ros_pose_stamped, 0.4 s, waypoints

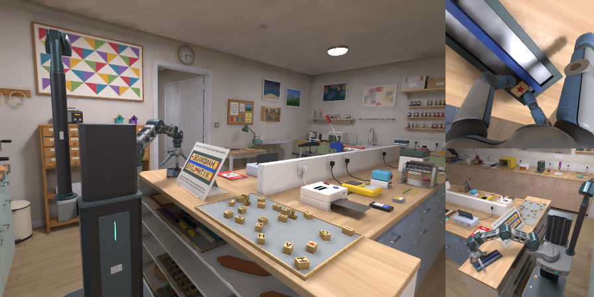R 377 -587 36, 0 0 -100, 91 -41 0, 29, tips 0 -24 158, 124 0 139, 0 24 158, -123 0 138. Base. Camera -1218 196 417, 78 -61 -13, -61 -79 3
pose: {position: {x: 0.3767, y: -0.5871, z: 0.0357}, orientation: {x: -0.840, y: -0.543, z: -0.002, w: 0.000}}
gripper: {position: 0.0291}
thumb: {thumb_x: 0.0000, thumb_y: -0.0240, thumb_z: 0.1576}
index: {index_x: 0.1236, index_y: 0.0000, index_z: 0.1385}
middle: {middle_x: 0.0000, middle_y: 0.0241, middle_z: 0.1576}
ring: {ring_x: -0.1233, ring_y: 0.0000, ring_z: 0.1383}
base: {forward: 0.0000, left: 0.0000, turn_left: 0.000}

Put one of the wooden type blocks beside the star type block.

pose: {position: {x: 0.3717, y: -0.5818, z: 0.0797}, orientation: {x: -0.838, y: -0.546, z: 0.000, w: -0.001}}
gripper: {position: 0.0286}
thumb: {thumb_x: 0.0000, thumb_y: -0.0225, thumb_z: 0.1571}
index: {index_x: 0.1232, index_y: 0.0000, index_z: 0.1380}
middle: {middle_x: 0.0000, middle_y: 0.0221, middle_z: 0.1571}
ring: {ring_x: -0.1235, ring_y: 0.0000, ring_z: 0.1379}
base: {forward: 0.0001, left: 0.0000, turn_left: 0.000}
